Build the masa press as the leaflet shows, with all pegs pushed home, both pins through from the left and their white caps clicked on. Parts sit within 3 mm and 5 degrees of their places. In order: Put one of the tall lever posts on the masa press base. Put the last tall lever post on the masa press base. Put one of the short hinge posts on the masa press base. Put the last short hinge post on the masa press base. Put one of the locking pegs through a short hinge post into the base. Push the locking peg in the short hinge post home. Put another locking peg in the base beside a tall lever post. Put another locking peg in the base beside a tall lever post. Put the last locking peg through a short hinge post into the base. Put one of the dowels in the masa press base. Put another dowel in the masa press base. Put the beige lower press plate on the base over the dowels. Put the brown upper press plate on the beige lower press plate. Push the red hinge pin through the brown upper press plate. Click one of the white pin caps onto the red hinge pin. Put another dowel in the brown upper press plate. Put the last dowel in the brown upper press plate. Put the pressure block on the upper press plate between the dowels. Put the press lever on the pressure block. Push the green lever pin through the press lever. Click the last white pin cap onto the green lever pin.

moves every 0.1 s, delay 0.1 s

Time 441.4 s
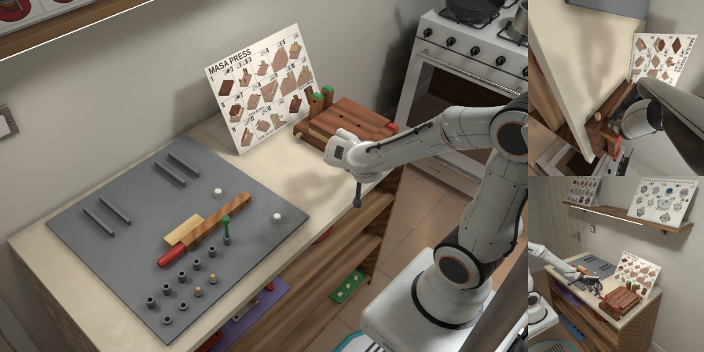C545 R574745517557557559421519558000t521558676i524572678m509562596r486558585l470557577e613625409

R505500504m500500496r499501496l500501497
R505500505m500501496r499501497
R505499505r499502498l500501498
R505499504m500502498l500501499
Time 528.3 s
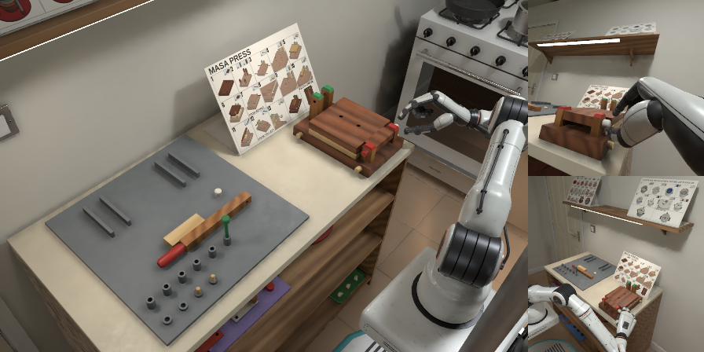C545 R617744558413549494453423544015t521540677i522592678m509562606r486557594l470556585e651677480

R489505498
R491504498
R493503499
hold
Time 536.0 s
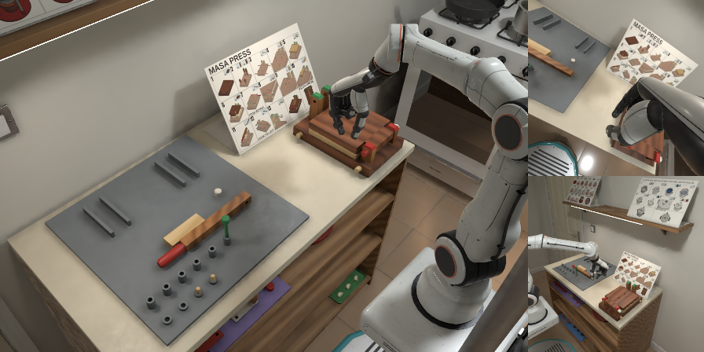C545 R556709504512597477430525567009t521545677i522588679m509562605r486557593l470555585e615625407

R457497464500499493500
R459499464500499495500
R462500463500498497500
R464501462501498499500
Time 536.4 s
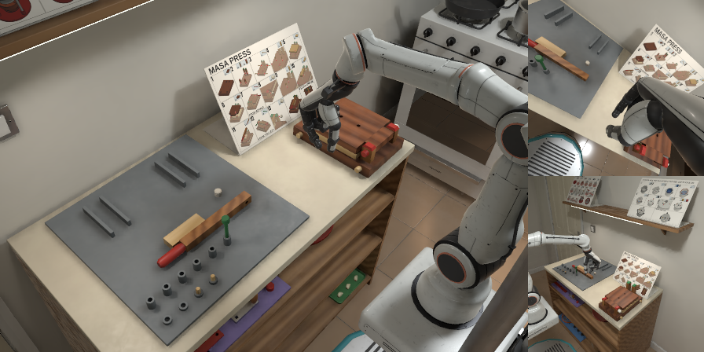C545 R539709489523595477433532567009t521545677i522588679m509562605r486557593l470555585e616625407

R465503461501498502500
R465505461501498503500
R465506460501498504500
R465506462502498504500
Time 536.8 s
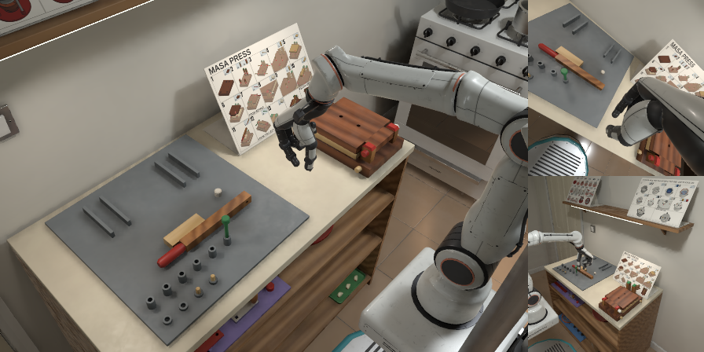C545 R523710472523595481430530565009t521545677i522588679m509562605r486557593l470555585e617625406

R464506462502497504500
R464506462501497504500
R463506461501498504500
R464507462501498504500
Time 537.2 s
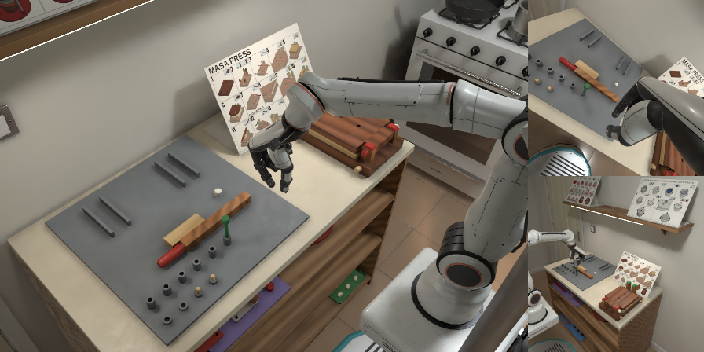C545 R507713455520597485427524563009t521545677i522588679m509562605r486557593l470555585e615625408

R464508461501498504500
R463508461501498504500
R464507462502497504500
R466509464502497505500
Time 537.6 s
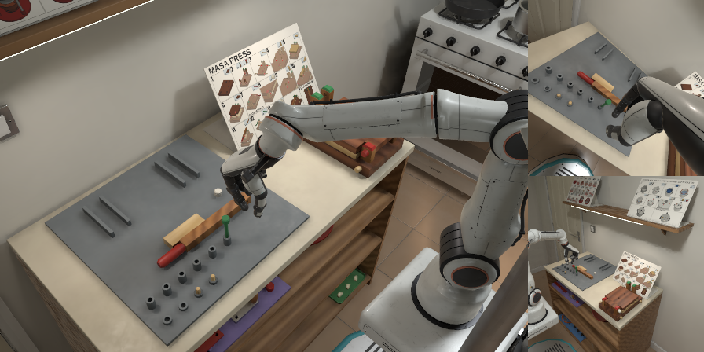C545 R490717439516598489424519562009t521545677i522588679m509562605r486557593l470555585e607625409

R469514469502498506500
R471522473503498506500
R476532478504498506500
R481539482504498507500
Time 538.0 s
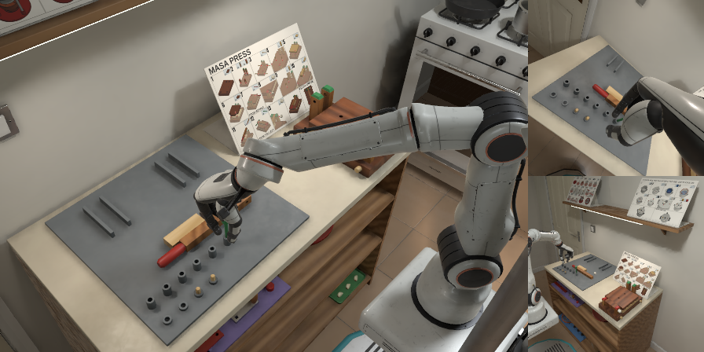C545 R476724425510599495420511560009t521545677i522588679m509562605r486557593l470555585e597627408

R487542488503498507500
R491540492502498506500
R496532497501499504500
R499524500
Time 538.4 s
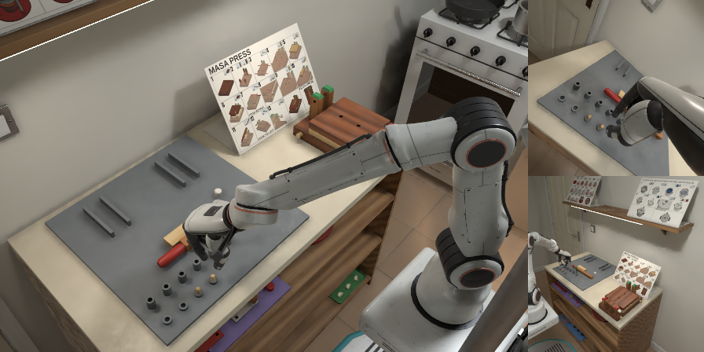C545 R470742420503600500418502557009t521545677i522588679m509562605r486557593l470555585e590629407

R501513502
hold
R501499502500500501500
R501499501
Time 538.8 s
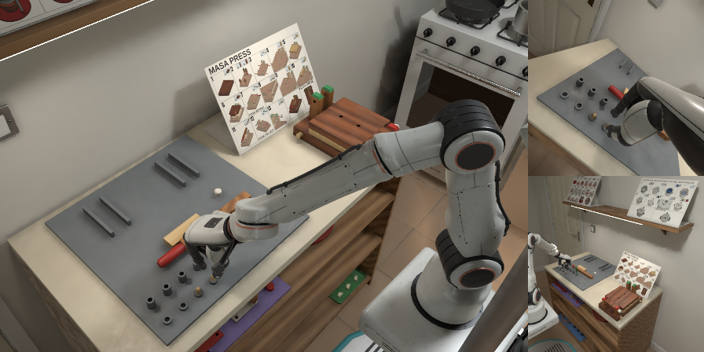C545 R470746420501600500418501557009t521545677i522588679m509562605r486557593l470555585e588629407

hold
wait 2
R502499501
R503499502
hold
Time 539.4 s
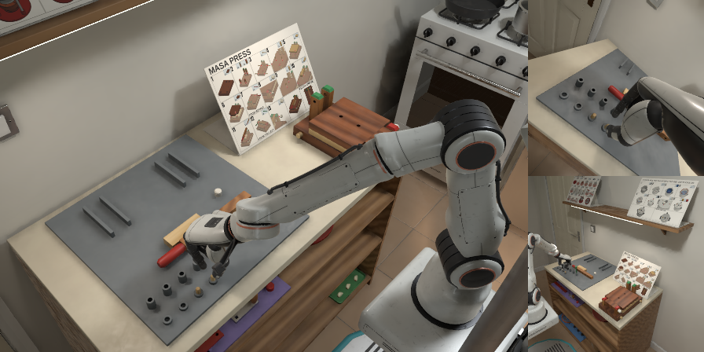C545 R470746420501600500418501557009t521545677i522588679m509562605r486557593l470555585e588629407

hold
R501499501
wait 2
R502501501
R502504501
